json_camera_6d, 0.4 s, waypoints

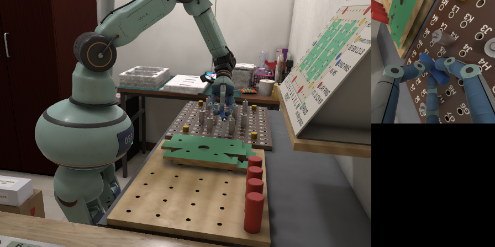R 134 -47 1244, -10 83 -54, 4 55 83, 14, tips 0 -12 145, 13 4 146, -18 8 147. Base. Camera 1311, 3 -95 -32
{"arm": {"position": [0.134, -0.047, 1.244], "rotation": [-0.994, -0.064, 0.088, 0.039, 0.550, 0.835], "gripper": 0.014, "thumb": [0.000, -0.012, 0.145], "index": [0.013, 0.004, 0.146], "middle": [-0.018, 0.008, 0.147]}, "base": [0.000, 0.000, 0.000]}

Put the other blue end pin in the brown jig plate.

{"arm": {"position": [0.134, -0.057, 1.240], "rotation": [-0.994, -0.068, 0.088, 0.037, 0.548, 0.836], "gripper": 0.000, "thumb": [0.000, -0.012, 0.145], "index": [0.009, 0.004, 0.145], "middle": [-0.014, 0.007, 0.146]}, "base": [0.000, 0.000, 0.000]}
